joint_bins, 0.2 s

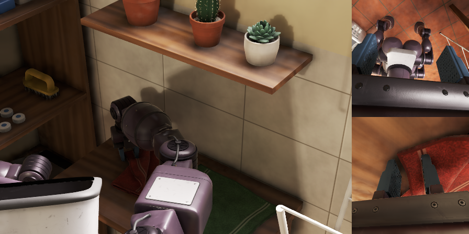R joints 108 46 -71 49 85 -84 19, 897 -224 817, 0 -1 -100, 14 -99 1, 35. L joints 93 36 -49 126 78 -115 101, 529 6 903, 0 0 -100, 0 -100 0, 94. Torso joints 95. Camera -579 -221 1988, 81 -9 -57, -12 -99 -2

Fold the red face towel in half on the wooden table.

128 129 128 129 128 128 128 94 128 128 128 128 128 128 128 255 128
